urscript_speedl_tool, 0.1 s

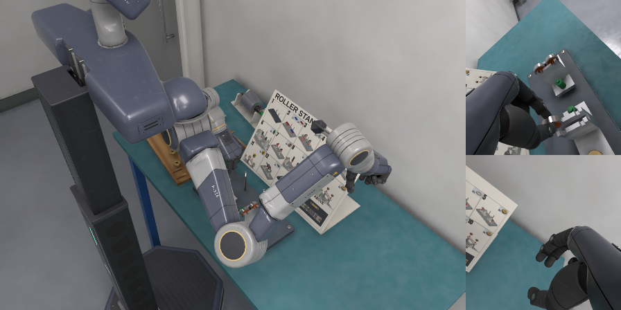R 304 762 651, 0 100 0, 79 0 61, 37, tips 15 21 124, 24 73 125, 6 73 125, -10 41 66, -22 39 60. L -21 983 896, 1 100 -1, -64 1 77, 0, tips 15 -35 125, 16 -55 126, 7 -45 63, -10 -42 56, -22 -42 51. Base. Camera 1130, 0 71 70, 100 0 0

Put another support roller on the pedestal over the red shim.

speedl(in_tool([0.000, 0.000, 0.000, 0.00, 0.00, 0.00]), a=5) # right
rq_move(156) # right
set_thumb([0.000, 0.000, 0.000]) # right
set_index([0.000, 0.000, 0.000]) # right
set_middle([0.000, 0.000, 0.000]) # right
set_ring([0.000, 0.000, 0.000]) # right
set_little([0.000, 0.000, 0.000]) # right
speedl(in_tool([-0.021, -0.003, 0.018, -0.25, 0.03, -0.05]), a=5) # left
rq_move(255) # left
set_thumb([0.000, 0.000, 0.000]) # left
set_index([0.000, 0.000, 0.000]) # left
set_middle([0.000, 0.000, 0.000]) # left
set_ring([0.000, 0.000, 0.000]) # left
set_little([0.000, 0.000, 0.000]) # left
set_base([0.000, 0.000, 0.00])
